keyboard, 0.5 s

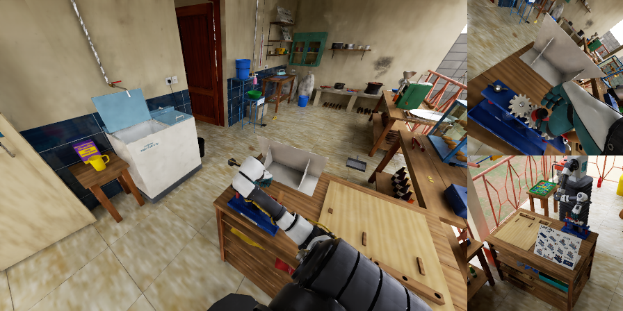R 114 557 515, 2 100 -2, 55 1 84, 31, tips 15 24 125, 21 69 125, 4 70 125, -12 70 122, -28 71 109. Base. Head -40 36. Camera 1547, 0 59 81, 100 0 0

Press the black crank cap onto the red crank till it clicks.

> r47 w1 i1 e1 j1 z29 thumb 0 -14 0 index 0 14 0 middle 0 15 0 ring 0 13 0 little 0 17 0
